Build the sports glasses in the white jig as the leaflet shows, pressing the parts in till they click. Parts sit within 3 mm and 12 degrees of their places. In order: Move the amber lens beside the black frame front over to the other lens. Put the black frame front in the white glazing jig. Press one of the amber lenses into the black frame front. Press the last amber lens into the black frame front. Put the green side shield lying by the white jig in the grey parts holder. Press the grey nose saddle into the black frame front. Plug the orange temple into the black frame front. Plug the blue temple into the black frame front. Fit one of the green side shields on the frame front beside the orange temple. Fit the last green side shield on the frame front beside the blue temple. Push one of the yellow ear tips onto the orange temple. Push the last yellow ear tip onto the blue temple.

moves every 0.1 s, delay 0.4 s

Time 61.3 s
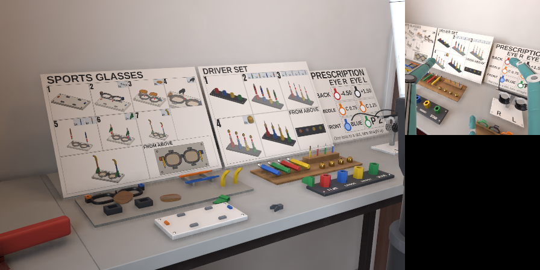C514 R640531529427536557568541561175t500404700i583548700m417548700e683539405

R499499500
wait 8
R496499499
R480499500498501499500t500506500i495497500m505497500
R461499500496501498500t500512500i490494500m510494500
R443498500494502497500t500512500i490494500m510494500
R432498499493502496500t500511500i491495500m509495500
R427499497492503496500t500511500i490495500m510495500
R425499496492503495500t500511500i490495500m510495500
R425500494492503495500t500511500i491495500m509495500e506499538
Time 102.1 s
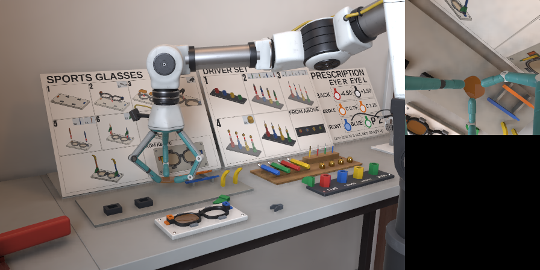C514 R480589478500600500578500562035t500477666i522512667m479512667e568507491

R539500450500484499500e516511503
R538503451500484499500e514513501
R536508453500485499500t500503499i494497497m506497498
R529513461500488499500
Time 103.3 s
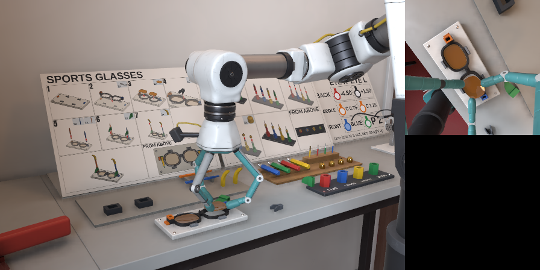C514 R507591445498600502549500587035t500477666i522512667m479511667e581515495

R498502499498500499500
R498504498
R498505498t500503499i495498498m504498498
Rt500501500i498499500m501499500
R500502499t500499500i501500500m499500500
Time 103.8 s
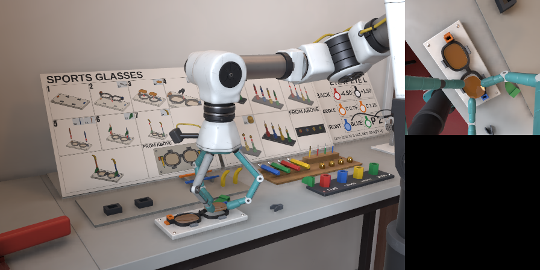C514 R507591445499600502549499587035t500477666i522512667m479511667e581515495

Rt500498500i501501500m499501500
Rt500497500i502501500m498502500
Rt500495500i504503500m496503500
hold
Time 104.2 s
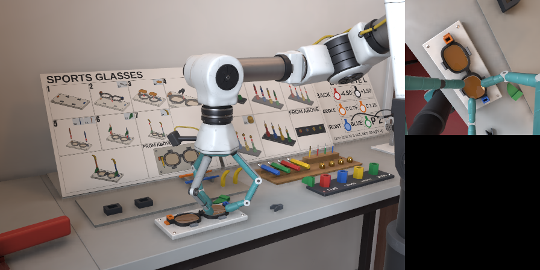C514 R507593445500600500549500587035t500477666i522512667m478511667e581515494

Rm497502500
Rm499501500
Rt500499501
hold
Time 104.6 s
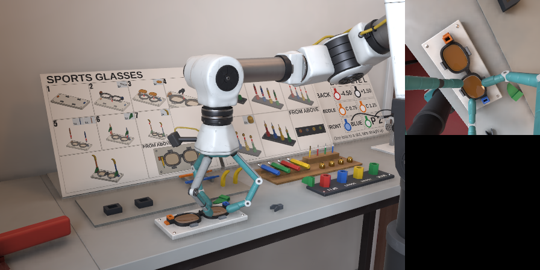C514 R507593445500600500549500587041t500474666i524513667m477513667e581515494

hold
R500498499t500505500i495498500m505498500
R500497499t500511500i490495500m510495500
R499497499t500512500i490494500m510494500
R498497500t500511500i490494500m510494500
Rt500502499i498498499m503498499
R498499500t500501500i499500500m501499500
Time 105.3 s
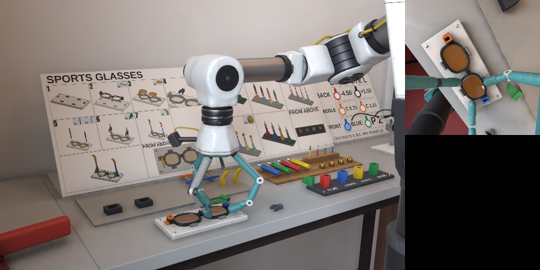C514 R507593445500600500549500587045t500471667i525514667m475514667e581515494

R499501500t500501500i499500500m501500500
R499503500t500504499i496498499m504498499
R499504499t500501501i499499501m501499501
R500505499t500501500i499499500m501499500
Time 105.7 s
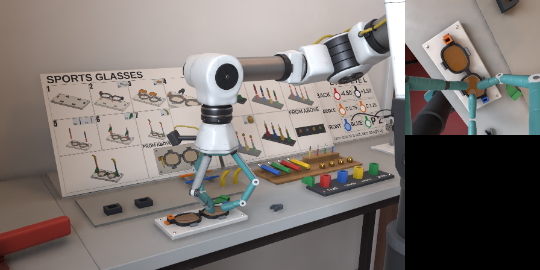C514 R506592445500600500549500587018t500485667i514508667m487508667e581515495

R500503498500501500500t500503499i497498499m503498499
Rt500500501i499500500m500500501
R500502499i500500501m500500501
Rt500498502i501501502
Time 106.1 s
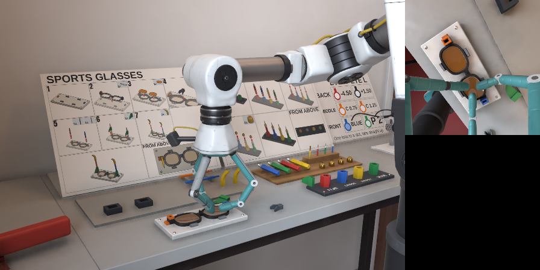C514 R506593445500600500549500587014t500487666i512507666m489507667e581515494

Rt500498502i502501502m498501501
Rt500497502m498501501
R500500500501499499500t500494503i505502503m496502501
R500491502501497499500i505503503m496502501
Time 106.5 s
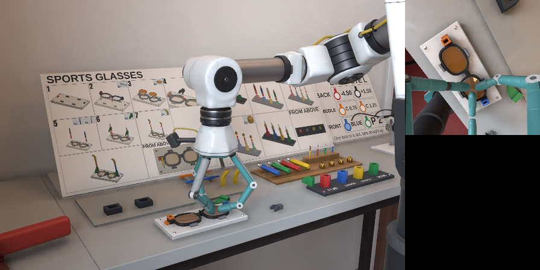C514 R506593445500600500550500587011t500488666i510506666m490506667e581516494

R501481508502493498500t500493503i505503503m496502501
R504476522503487497500m499501500
R507477539504481495500t500501499i499500499m501500500
R510487551505477494500t500503498
R511498556505475493500
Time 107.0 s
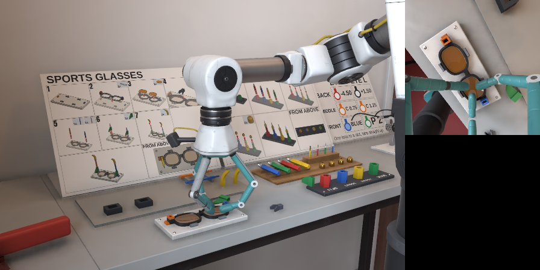C514 R506593446500600500549500587018t500485668i513507668m486508668e580515494

R510510546504479494500
R507518532503484495500
R504516517
R501510507501495498500
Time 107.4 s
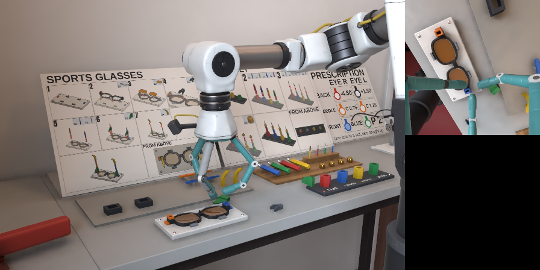C514 R508587456504600504533495594021t500483668i515509668m486508668e581508499

hold
hold
hold
hold
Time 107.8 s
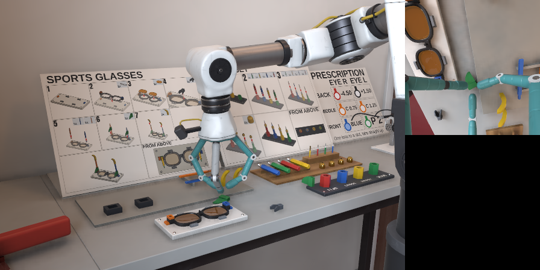C514 R511591469508599509514490599020t500484668i514509668m486508668e584505502

R501506499501501501500
R501511499t500503500i497498499m503498499
R502511499t500505500i495497499m505497499
R501507499t500505500
Rt500505500i496497500m504497500
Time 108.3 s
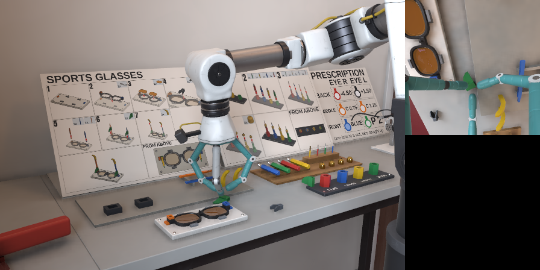C514 R511592469509599509512490599020t500484668i514509668m486508668e583505502

Rt500505500i496498500m504498500
Rt500505500i500499500
Rt500499500i501500500m504498501
R504500498t500498500m504498501
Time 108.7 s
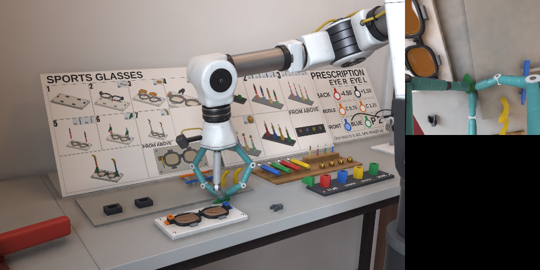C514 R511595469508599510512489599011t500488667i510506667m490506667e584506501

R508499497
R512500497t500503499i497499499m500500499
R513500496t500505498i496498498m499500499
R510499497
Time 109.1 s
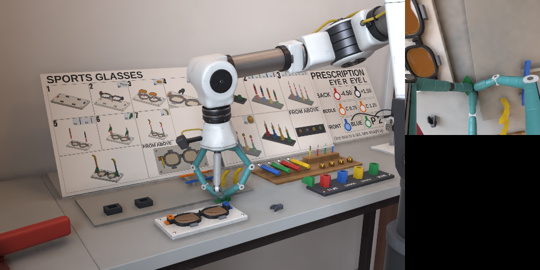C514 R511595469508599510512489599003t500493667i509505667m494504667e584507501

R505496498
R502489498i498499499m501499500
R500484499t500504501i497498501m502498501
R500485499
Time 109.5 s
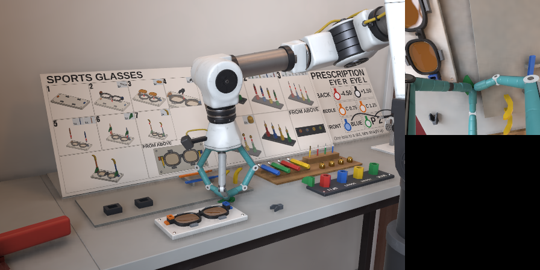C514 R514595469508599510512489599001t500493667i508505667m496503666e586507502

R500490499i496498501m502498501
Rt500502499i498499499m502498499
Rt500504497i496498497m504497497
hold
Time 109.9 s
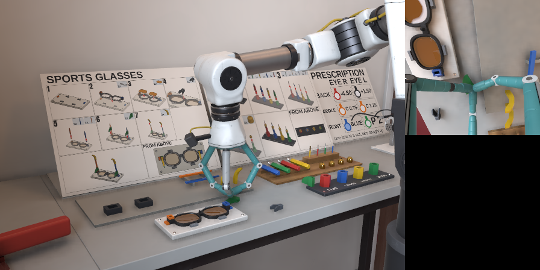C514 R516593469508599510513489599000t500494667i507504667m496503667e587506503

hold
R499494498501513502500e505505499
R500489498501526504500t500498499i500500499m499499499
R500486498501537505500t500489499i508504499m491504499
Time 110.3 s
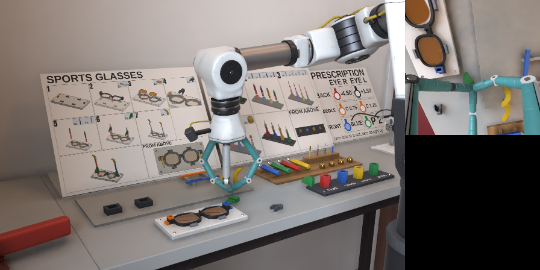C514 R516591469508599510512489599000t500495668i506503668m496504668e587505504

R501485499500542505500t500487499i513507499m485507500
R500484499500544505500t500486500i512507500m486507501
R500485498500545505500
R501492496500545505500
R502501496500545505500
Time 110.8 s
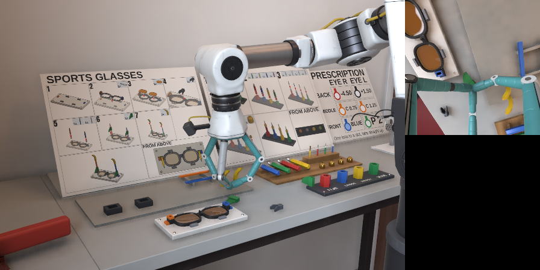C514 R516588468507599509533489594003t500492667i507504667m494504667e589506503

R502508496499544504500
R502512497499544504500
R500514498498544503500
R500515498498544503500e513524490
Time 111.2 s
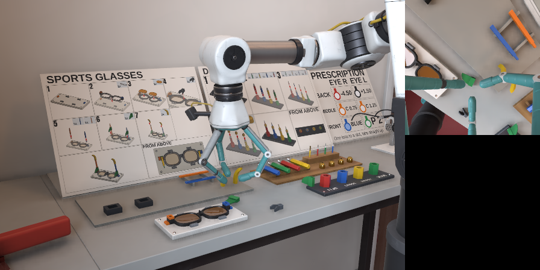C514 R516584468505600506573493568031t500478667i519511667m481511668e592509503

R500517498498538502500
R500517499499531502500
R500512499500520501500
hold
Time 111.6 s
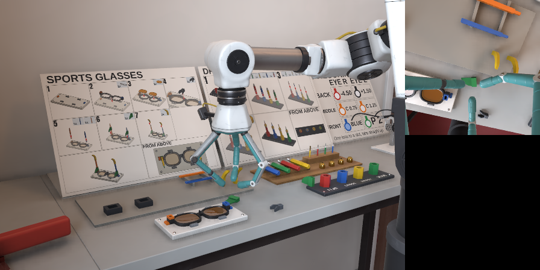C514 R516587467502600503597497526032t500478667i519511667m480511668e596515501

hold
hold
hold
hold
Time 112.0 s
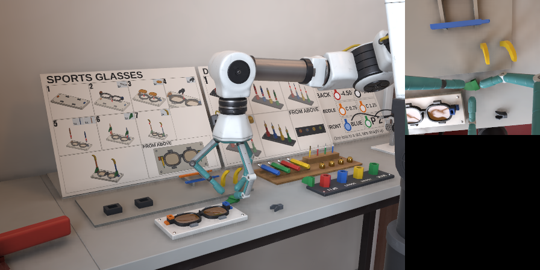C514 R516593467501600500599499489032t500478667i519511667m480511668e599521499

R500506499500499501500
R500512499t500503500i498499500m503499500
R501512499t500505500i496498500m505498500
Rt500505500
Rt500505500i496498500m505497500
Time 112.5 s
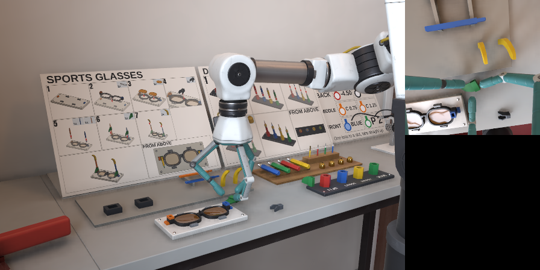C514 R516593467501600500599499486032t500478667i519511667m480511668e599521498

Rt500505500i496498500m505497500
R500500499t500499500i496498500m500500499
Rt500501499i498499499m502499498
Rt500502498i498498498m503498498
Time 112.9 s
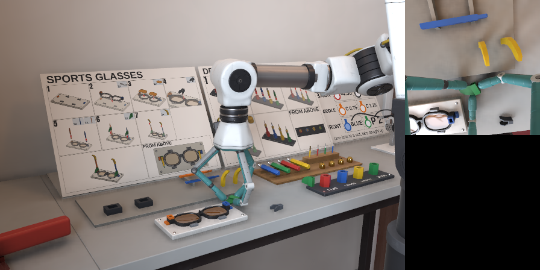C514 R516597467500600500599500486023t500483667i516509667m484509668e600522498

hold
R499499498i498499499
R499497498
R499490499
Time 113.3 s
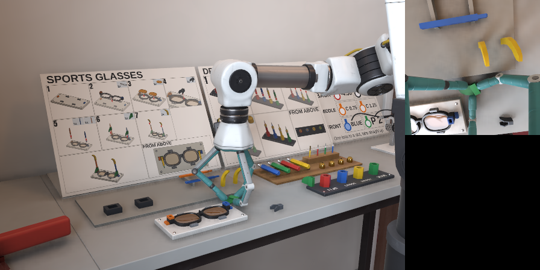C514 R516597467500600500599500487020t500484667i514508667m486508667e600522498

R500484499
R500484499
hold
hold
hold
